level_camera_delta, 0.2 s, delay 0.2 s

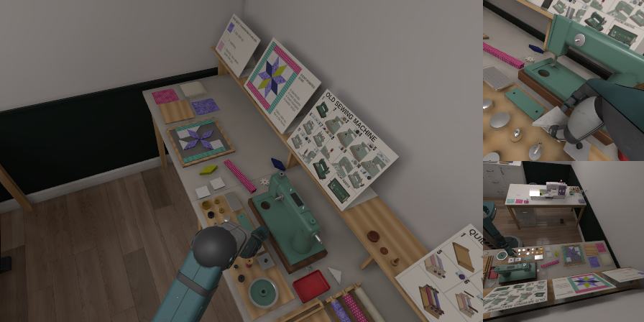R 125 1134 585, -19 95 26, 81 0 58, 17, tips 15 25 124, 15 70 125, 7 44 68. Base. Camera 1247, 5 75 66, 100 -7 0

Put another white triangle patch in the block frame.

R460501576500487500485t500504499i500496499m500500500 B500500500
